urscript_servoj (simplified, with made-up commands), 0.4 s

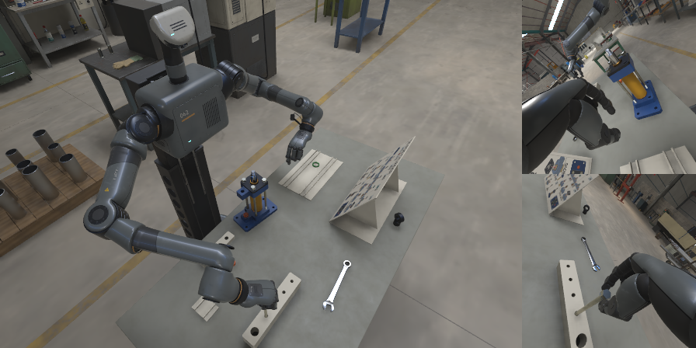R joints 38 64 -42 88 92 -49 -30, 636 -293 970, 3 6 -100, 68 73 6, 6, tips 16 29 124, 25 60 125, 6 44 75, -13 40 66. L joints -22 53 11 128 102 -75 -65, 360 256 976, 5 -27 -96, -15 95 -27, 14, tips 16 -25 123, 25 -67 125, 6 -44 75, -13 -40 67. Torso joints 756. Base. Camera 884 -540 1839, -48 53 -70, 78 63 -6
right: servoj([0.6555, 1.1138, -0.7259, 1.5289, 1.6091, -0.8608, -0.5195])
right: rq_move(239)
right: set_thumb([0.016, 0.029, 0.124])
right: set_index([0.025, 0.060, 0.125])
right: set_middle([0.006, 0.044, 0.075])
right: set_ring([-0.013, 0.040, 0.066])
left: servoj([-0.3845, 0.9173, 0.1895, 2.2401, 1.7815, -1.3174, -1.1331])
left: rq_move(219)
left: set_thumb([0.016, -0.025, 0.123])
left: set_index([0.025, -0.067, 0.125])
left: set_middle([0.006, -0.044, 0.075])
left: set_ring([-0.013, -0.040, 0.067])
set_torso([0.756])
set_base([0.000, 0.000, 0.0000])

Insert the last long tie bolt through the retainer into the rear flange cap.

right: servoj([0.6564, 1.1174, -0.7247, 1.5358, 1.6074, -0.8626, -0.5128])
right: rq_move(254)
right: set_thumb([0.018, 0.043, 0.120])
right: set_index([0.024, 0.048, 0.121])
right: set_middle([0.006, 0.044, 0.069])
right: set_ring([-0.013, 0.040, 0.061])
left: rq_move(218)
left: set_index([0.026, -0.067, 0.124])
left: set_ring([-0.013, -0.040, 0.066])
set_base([0.000, 0.000, 0.0002])
